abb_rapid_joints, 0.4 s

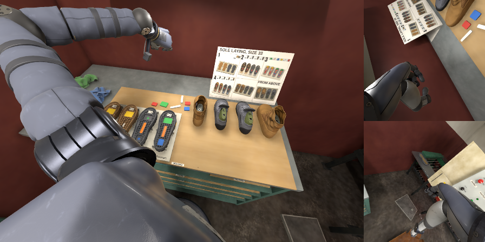R joints 71 91 -46 127 73 -91 58, 422 -421 364, 0 0 -100, 91 -42 0, 96, tips 15 -12 123, 21 106 124, 4 106 125, -13 107 122, -28 104 102. L joints 6 104 -13 101 68 -42 -27, 513 613 317, 23 74 -63, -84 48 25, 7, tips 18 -31 106, 18 -62 108, 7 -43 74, -10 -40 66, -21 -39 60. Torso joints 800. Base. Head 45 53. Camera 103 52 642, 42 42 -80, 70 -71 0
T_ROB_R: MoveAbsJ [71.1,91.3,-46.3,126.7,73.1,-90.6,57.5], vmax, fine, tool0;
T_ROB_R: g_MoveTo 96.0;
T_ROB_R: Set_thumb [15.0,-12.0,123.1];
T_ROB_R: Set_index [21.1,105.7,124.2];
T_ROB_R: Set_middle [4.0,106.2,125.3];
T_ROB_R: Set_ring [-12.5,106.7,121.6];
T_ROB_R: Set_little [-28.1,104.4,102.2];
T_ROB_L: MoveAbsJ [6.4,104.5,-12.9,100.8,67.8,-42.5,-27.1], vmax, fine, tool0;
T_ROB_L: g_MoveTo 6.5;
T_ROB_L: Set_thumb [17.6,-31.2,106.5];
T_ROB_L: Set_index [17.8,-62.3,107.6];
T_ROB_L: Set_middle [6.6,-43.2,73.7];
T_ROB_L: Set_ring [-9.7,-40.2,65.9];
T_ROB_L: Set_little [-21.0,-39.5,59.6];
Set_torso [799.8];
Set_base [0.0,0.0,0.0];
Set_head [44.7,53.4];

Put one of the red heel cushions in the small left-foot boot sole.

T_ROB_R: MoveAbsJ [71.3,91.1,-46.0,126.6,73.3,-91.1,57.3], vmax, fine, tool0;
T_ROB_R: Set_thumb [14.9,-11.9,123.1];
T_ROB_L: MoveAbsJ [11.0,90.2,-0.4,93.2,81.6,-70.0,-43.9], vmax, fine, tool0;
T_ROB_L: g_MoveTo 6.6;
T_ROB_L: Set_thumb [17.3,-30.8,107.2];
T_ROB_L: Set_index [17.3,-62.8,108.3];
T_ROB_L: Set_middle [6.6,-43.3,73.9];
T_ROB_L: Set_little [-20.8,-39.5,59.7];
Set_torso [797.2];
Set_base [0.0,-0.1,0.0];
